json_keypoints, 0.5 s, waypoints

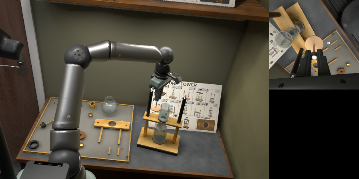R 426 -342 1169, 0 0 -100, -82 57 0, 11. Base. Camera -553 -210 1910, 81 -2 -59, 4 -100 8
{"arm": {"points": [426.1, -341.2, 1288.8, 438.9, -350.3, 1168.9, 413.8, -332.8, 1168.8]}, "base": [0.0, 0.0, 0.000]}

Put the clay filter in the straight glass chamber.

{"arm": {"points": [477.4, -390.4, 1284.8, 486.2, -397.0, 1164.8, 469.8, -385.5, 1164.7]}, "base": [0.0, 0.1, 0.000]}
